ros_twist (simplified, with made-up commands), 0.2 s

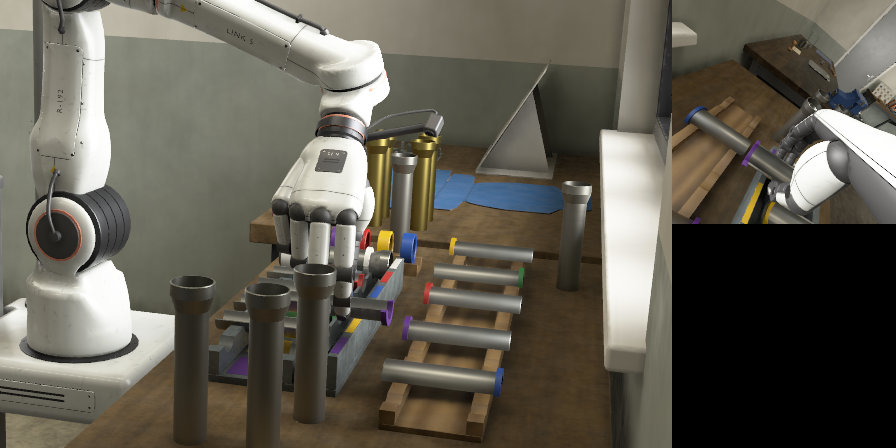R 479 -159 95, 1 0 -100, 0 -100 0, 36, tips 22 37 177, 33 94 178, 9 94 178, -14 61 80, -31 59 72. Camera 750 -1450 495, -20 95 -23, 97 22 5

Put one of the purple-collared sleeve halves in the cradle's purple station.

twist: {linear: {x: -0.184, y: -0.065, z: 0.004}, angular: {x: 0.00, y: 0.00, z: 0.00}}
gripper: {position: 0.021}
thumb: {thumb_x: 0.000, thumb_y: 0.000, thumb_z: 0.000}
index: {index_x: 0.000, index_y: 0.000, index_z: 0.000}
middle: {middle_x: 0.000, middle_y: 0.000, middle_z: 0.000}
ring: {ring_x: 0.000, ring_y: 0.000, ring_z: 0.000}
little: {little_x: 0.000, little_y: 0.000, little_z: 0.000}
